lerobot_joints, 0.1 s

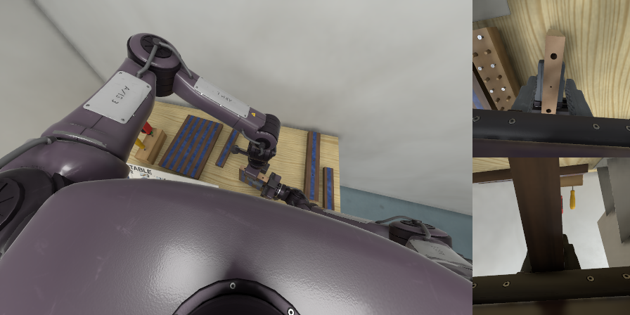R joints 29 37 -103 75 33 42 47, 354 7 110, 25 97 0, -97 25 0, 22. L joints 87 9 -117 103 -63 -9 77, 352 0 163, 0 0 -100, 97 -25 0, 40. Torso joints 820. Base. Camera 115 14 789, 42 11 -90, 25 -97 0
{"right_j1.pos": 29.5, "right_j2.pos": 37.2, "right_j3.pos": -103.3, "right_j4.pos": 75.0, "right_j5.pos": 33.2, "right_j6.pos": 42.4, "right_j7.pos": 46.6, "right_grip.pos": 20, "left_j1.pos": 87.1, "left_j2.pos": 9.3, "left_j3.pos": -117.2, "left_j4.pos": 102.8, "left_j5.pos": -63.3, "left_j6.pos": -9.1, "left_j7.pos": 77.5, "left_grip.pos": 36, "t1.pos": 819.6, "forward.pos": 0.0, "left.pos": 0.0, "turn_left.pos": 0.0}

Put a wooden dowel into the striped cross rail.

{"right_j1.pos": 29.5, "right_j2.pos": 37.2, "right_j3.pos": -103.3, "right_j4.pos": 75.0, "right_j5.pos": 33.2, "right_j6.pos": 42.4, "right_j7.pos": 46.6, "right_grip.pos": 0, "left_j1.pos": 92.6, "left_j2.pos": 11.4, "left_j3.pos": -113.3, "left_j4.pos": 110.0, "left_j5.pos": -67.2, "left_j6.pos": -5.6, "left_j7.pos": 77.1, "left_grip.pos": 18, "t1.pos": 818.9, "forward.pos": 0.1, "left.pos": -0.1, "turn_left.pos": 0.0}
